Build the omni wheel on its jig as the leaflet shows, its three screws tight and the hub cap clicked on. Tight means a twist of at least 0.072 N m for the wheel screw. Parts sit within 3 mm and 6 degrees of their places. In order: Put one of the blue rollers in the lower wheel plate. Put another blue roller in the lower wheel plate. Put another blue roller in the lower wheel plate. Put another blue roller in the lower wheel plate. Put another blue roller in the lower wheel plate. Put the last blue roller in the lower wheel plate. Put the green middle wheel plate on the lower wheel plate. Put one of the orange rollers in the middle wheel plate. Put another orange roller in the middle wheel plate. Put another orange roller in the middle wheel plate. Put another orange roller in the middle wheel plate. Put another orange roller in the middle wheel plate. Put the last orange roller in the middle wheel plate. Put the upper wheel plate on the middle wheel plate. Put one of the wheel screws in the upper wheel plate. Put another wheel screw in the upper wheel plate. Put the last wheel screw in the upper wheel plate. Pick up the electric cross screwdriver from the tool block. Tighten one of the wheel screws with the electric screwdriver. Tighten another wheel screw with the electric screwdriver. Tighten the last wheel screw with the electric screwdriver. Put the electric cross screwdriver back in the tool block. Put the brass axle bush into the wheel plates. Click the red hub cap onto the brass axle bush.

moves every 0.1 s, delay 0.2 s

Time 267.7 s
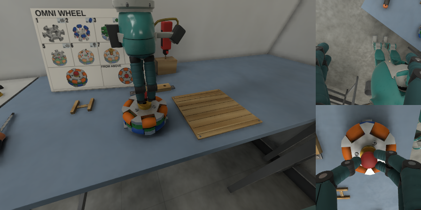C540 R491535303500600500526500403021t500480645i512517646m488519647e556462337 L412448231500600500570500571126t500575645i512426647m488426647e404418162 E454541

R500504500
R501503500
R501503500
Rt500510497i500494498m500490496
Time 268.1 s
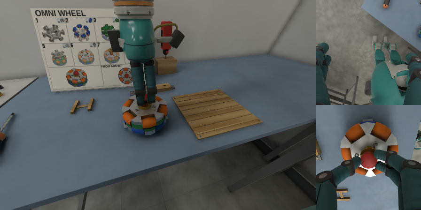C540 R491537303500600500526500403021t500480645i512517646m488519647e555463337 L412448231500600500570500571126t500575645i512426647m488426647e404418162 E454541

hold
hold
Rt500505498i500497499m500495498
Rt500501499i500499500m500499500
